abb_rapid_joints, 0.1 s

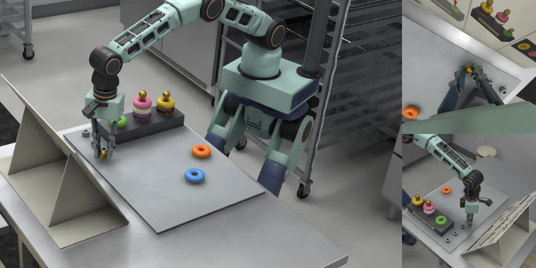R joints 7 57 -7 56 6 67 -38, 677 -116 43, 0 0 -100, 43 -91 0, 22. Torso joints 343. Base. Camera 1871 941 1098, -72 -45 -52, -57 81 9
MoveAbsJ [6.9,57.2,-7.0,55.6,6.2,67.4,-38.2], vmax, fine, tool0;
g_MoveTo 21.9;
Set_torso [343.4];
Set_base [0.0,0.0,0.0];

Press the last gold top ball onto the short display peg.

MoveAbsJ [7.0,56.0,-7.0,54.5,6.0,69.7,-38.1], vmax, fine, tool0;
g_MoveTo 0.0;
